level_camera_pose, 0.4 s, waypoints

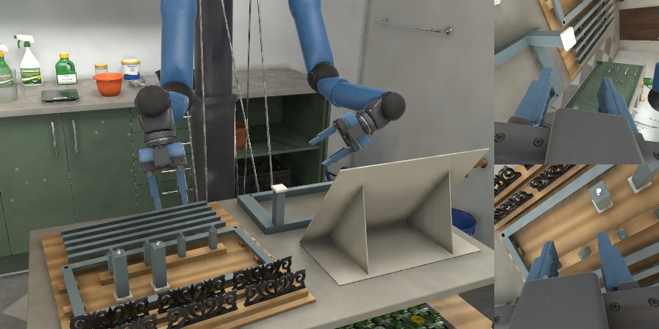R -157 462 938, 21 89 -40, -98 16 -14, 48. L 202 429 1179, -83 52 -22, -56 -81 20, 55. Base. Camera 1492, 1 37 93, 100 -2 0
R461615484521589460402516486048 L550607545417552478444419520055 B500500500

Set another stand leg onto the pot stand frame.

R454628471530580448412503453048 L541603538412523458477403495055
